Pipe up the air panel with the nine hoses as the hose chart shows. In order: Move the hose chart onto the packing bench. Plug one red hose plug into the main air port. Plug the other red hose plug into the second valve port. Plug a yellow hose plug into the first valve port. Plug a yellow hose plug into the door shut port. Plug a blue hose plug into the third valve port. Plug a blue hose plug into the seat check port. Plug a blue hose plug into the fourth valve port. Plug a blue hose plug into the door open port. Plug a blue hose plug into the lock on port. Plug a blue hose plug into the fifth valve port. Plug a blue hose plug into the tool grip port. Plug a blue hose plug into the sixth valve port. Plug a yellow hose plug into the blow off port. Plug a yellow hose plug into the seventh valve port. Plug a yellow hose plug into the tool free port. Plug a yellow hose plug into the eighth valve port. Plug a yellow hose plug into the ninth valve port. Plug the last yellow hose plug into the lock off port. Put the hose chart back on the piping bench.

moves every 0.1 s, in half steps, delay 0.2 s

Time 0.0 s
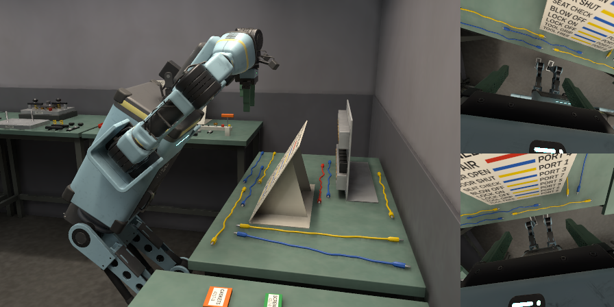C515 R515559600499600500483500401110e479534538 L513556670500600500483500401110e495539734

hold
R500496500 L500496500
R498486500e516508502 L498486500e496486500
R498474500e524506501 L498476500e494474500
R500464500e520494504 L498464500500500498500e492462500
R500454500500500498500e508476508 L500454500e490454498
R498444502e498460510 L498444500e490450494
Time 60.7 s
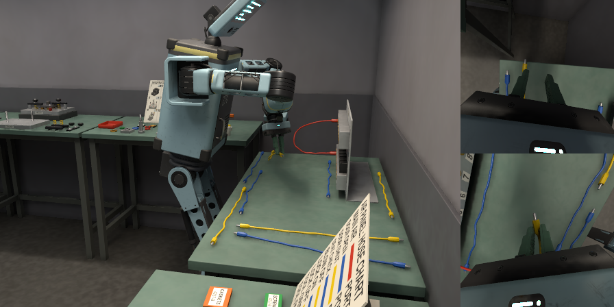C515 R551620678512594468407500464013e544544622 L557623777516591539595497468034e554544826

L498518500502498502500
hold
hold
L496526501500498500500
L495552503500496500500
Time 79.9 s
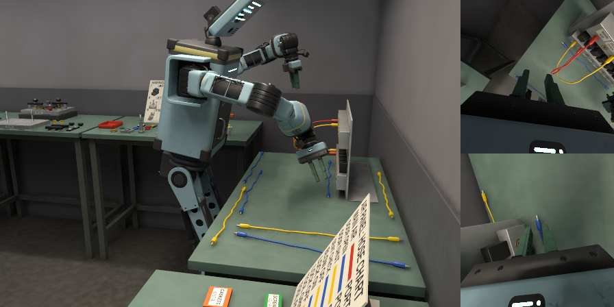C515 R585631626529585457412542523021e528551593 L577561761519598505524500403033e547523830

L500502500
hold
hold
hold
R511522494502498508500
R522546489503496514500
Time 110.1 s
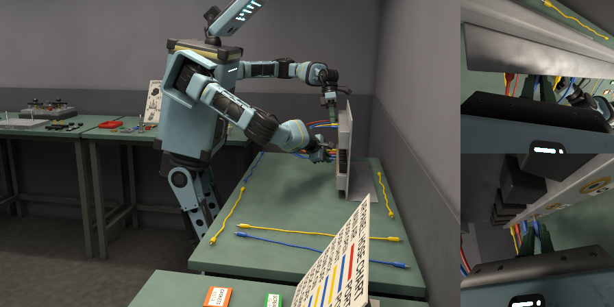C515 R607629692562557554485575436013e527576604 L613594715506591459479461410013e569541801

hold
R518498486498506498500 L516494499497498495500
R528496480495508497500 L530492496496496491500
R527498480 L532492495
R527498480 L532492495
R530496477 L528492498
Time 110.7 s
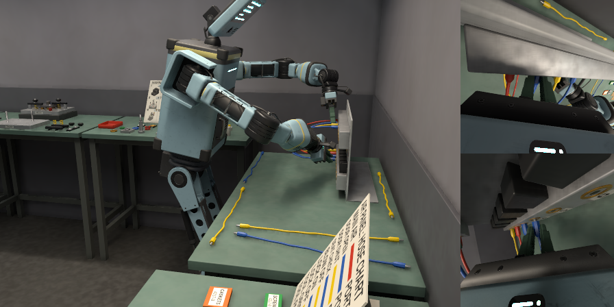C515 R608629692562558552485575435013e528576605 L614595715507591459479461410013e569541801

R532494477497506495500 L532490497
R528496480
R525498481 L530492498496496491500
hold
hold
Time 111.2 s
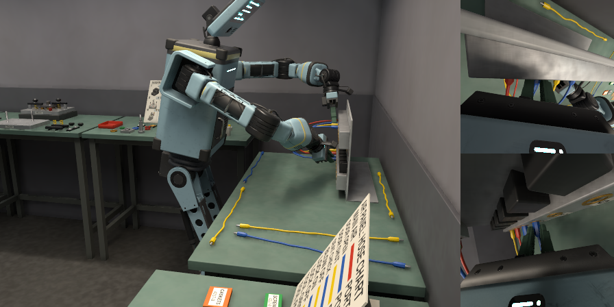C515 R610629691562559552485574435013e529574606 L615594714506591459479461410013e569541800

R509500492502504498500 L512496500499498496500
R496502503504502499500 L498498500500500500500
R495502503502500502500 L494500501500500502500
R495502503
hold
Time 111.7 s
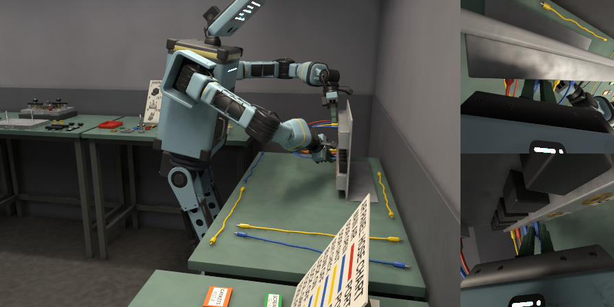C515 R610629691563558552485575436013e527576605 L615594714506591459479461410013e569541801

hold
R495502503500500502520 L494500501500500500520
L494500501e500492502
hold
hold
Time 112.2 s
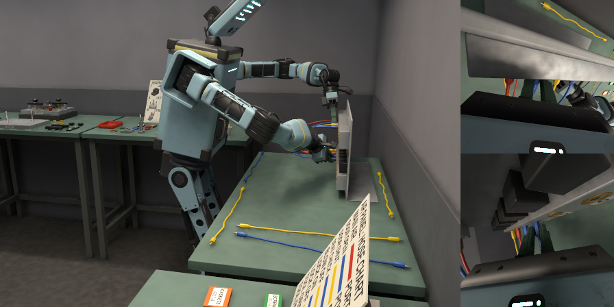C515 R610629691563558552485575436013e527576605 L614595714506591459479461410021e569541801

hold
hold
hold
hold
hold
hold
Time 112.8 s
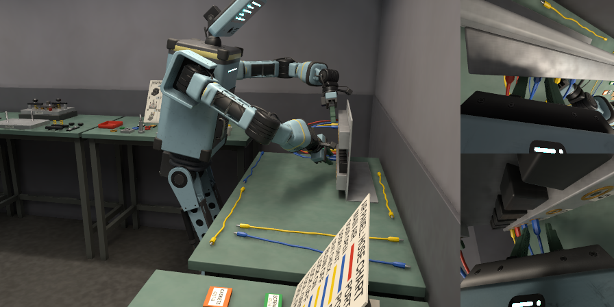C515 R609629692562558553484575436033e527576605 L614594715506591459479461410033e569540801

L500498500
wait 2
R477482486e486490474 L489466517500498500500
R449464470e469484447 L473440536500494500500
R429448452502504502500e452478428 L443452559502482498500
R420448441502508508500e443472422 L414490575505472497500
R420446431498508511500 L401506584514468497500
R423446424492508512500 L398510587524468497500
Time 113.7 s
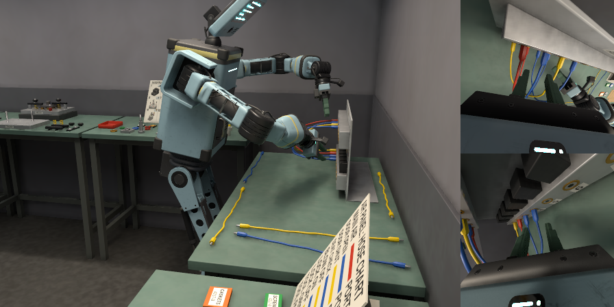C515 R597622684562559552482575437033e521573596 L605587724511591461487462408033e564536811

R420454421485508515500 L398516587536464499500
R418458419477508519500 L399518586543462501500
R417462415470508525500 L405522583539468502500
R415466416465510530500e464428465 L415524573531480504500e487494515
R415466418461512537500 L448518546519490502500
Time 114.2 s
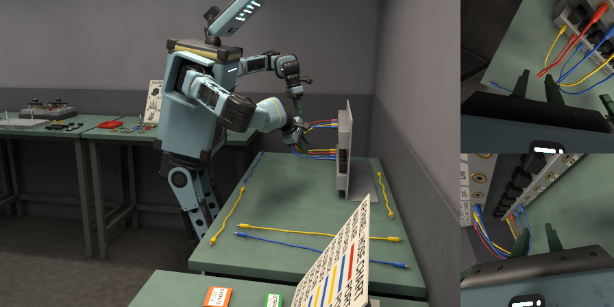C515 R575609663557573538467563430033e506560578 L577590747521598492517489402033e553532826

R418468419456516544500 L481506516
R425470424453516549500 L498502502
R428470429453516551500
R429464433467510536500 L502500500500500502500
R434460436483504516500
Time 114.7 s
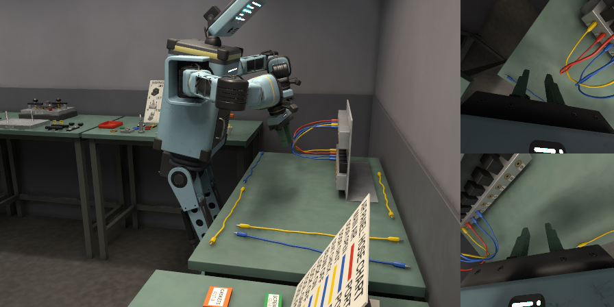C515 R553600642528596500443517420033e502543573 L568593755520598504524500403033e551532829

R457474458493502506500
R483492485
hold
hold
hold
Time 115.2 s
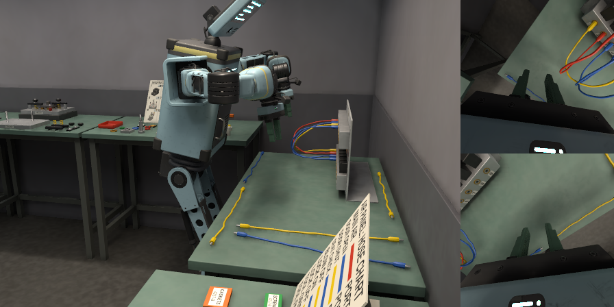C515 R542594631516598488439501421033e496538570 L568593755519598505524500403033e551532828

hold
R500500498 L498500498
R500500498
L498500500
L498500500
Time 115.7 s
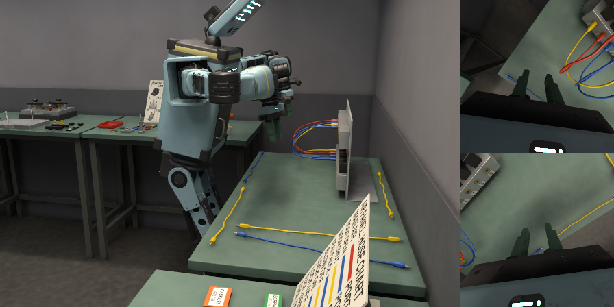C515 R542594631516598488439500421033e496538570 L568593755519598505524500403033e551532828

hold
hold
B497498500
B489491498
B477483497
B468476496
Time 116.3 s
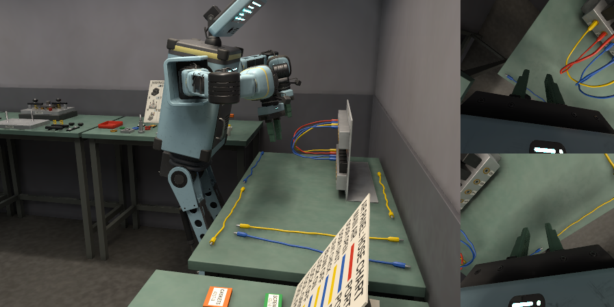C515 R542594631516598488439500421033e495538570 L568593755519598505524500403033e551532828

B464473495
B465474495
B472479496
B483487498
hold
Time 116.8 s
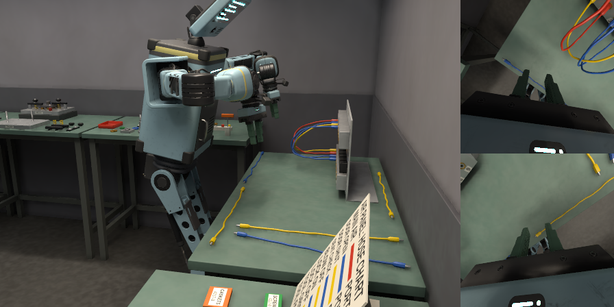C515 R524594622516598487438500422033e475538561 L552593746520598504523500403033e535532819

hold
hold
hold
hold
hold
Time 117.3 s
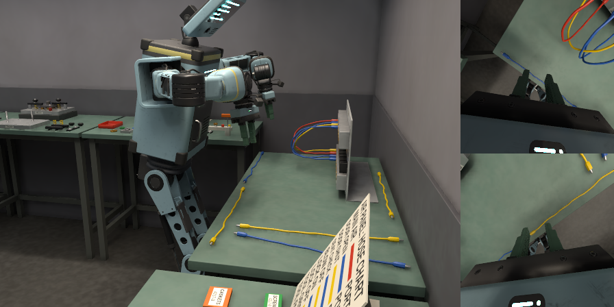C515 R518594619515598487437500422033e470538559 L546594743519598504522500402033e530532816

hold
hold
R500518529500504500500 L499504506501470496500
R499536558500514498500 L497510513502440491500
R499542568497538497500 L493532534504426491500
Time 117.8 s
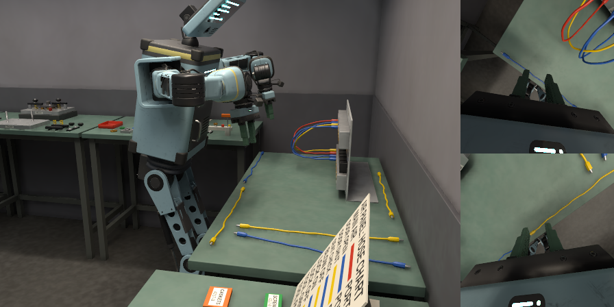C515 R517594619516598487437500422033e470538559 L546593742519598504522500402033e530532816

R499542566495562495500 L491556558506426492500
R497548579493574495500 L484580582506432492500e474536529
R494556592491574496500e614540605 L478592593506438492500
R493562602491568498500e607528619 L475596598507436494500
R493564606493564497500e592518627 L475594590509436496500
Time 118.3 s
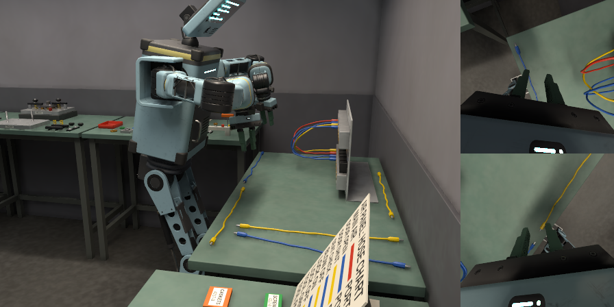C515 R517605636511597478411500454033e494546573 L543605754518596521575500434033e529537818

R493566606494562499500e574528627 L481592562507452496500
R496564597494558499500e549544614 L490580529503472497500
R496570563496542499500 L496548509502486500500
R496570528498524498500 L500516500
R497544507500510500500
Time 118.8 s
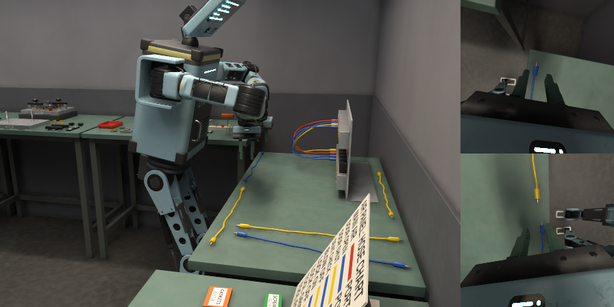C515 R515622664496594467401500512033e517555606 L538630773508594533597500476033e522548824

hold
R500500500
R500500500
hold
hold
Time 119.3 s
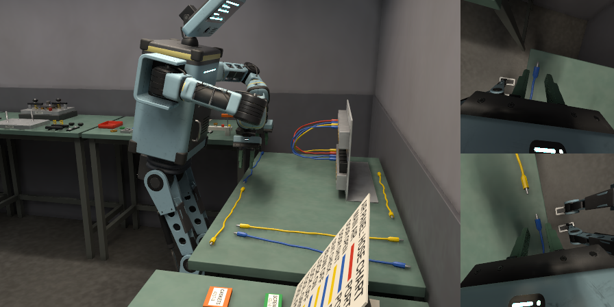C515 R515632668492594466403500522033e517562611 L538632773507594534597500478033e523548823

R502500500
L502500502
hold
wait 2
R499526496 L500526502
R498552490 L501552504
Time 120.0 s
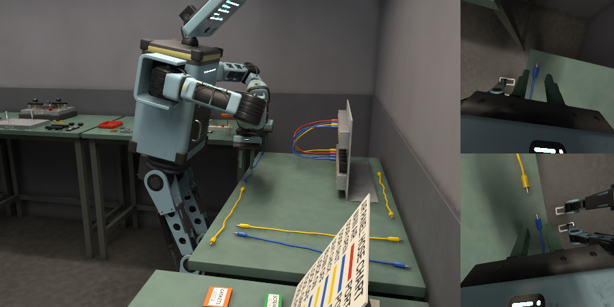C515 R515632668492594466403500522033e517562611 L539632773507594534597500478033e523548823

R498560492 L498562502
R499554496 L500554500
R498540498 L500540500
R498524500 L500524500
R500512502 L500510500
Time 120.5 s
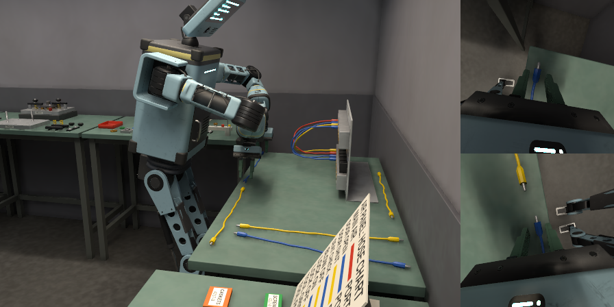C515 R515643666492594466403500522033e515568611 L539643773507594534597501478033e525553821

L500508500498500500503
R500510502502502500468 L500508500498500500468
hold
hold
R502510500500500500500
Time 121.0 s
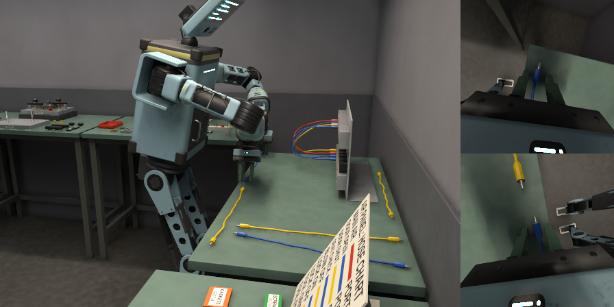C515 R515645666492594466403500522032e515569612 L539645773508594534598500478029e525554820

hold
hold
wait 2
R505478505500494500500 L501478494500506500500
R510452510500484500500 L504448481500514500500
R531442503500464498500 L523422456500534500500
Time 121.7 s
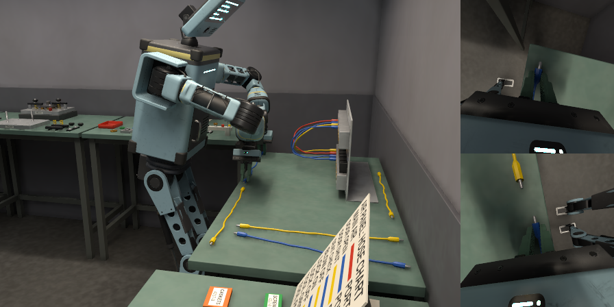C515 R514645667492594466403500523014e515569612 L539645773508594533598500478013e525554820

R551456488500448500500 L539420436500554502500e535462472
R568470476500444498500 L552420421500556500500
R573478471501450496500 L559424415500550500500
R576480474502452489500 L560424410498548498500
R577480478505452487500 L557426409495548495500
